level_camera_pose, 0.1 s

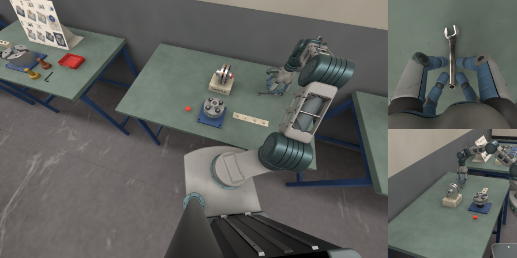R 500 640 571, 0 100 0, 73 0 69, 30, tips 0 -25 157, 24 0 157, 0 24 158, -24 0 157. Base. Camera 684, 0 91 42, 100 0 0
R625660393500600500573500569030t500500500i500500500m500500500r500500500 B500500500

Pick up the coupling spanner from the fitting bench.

R625663392500600500574500568030
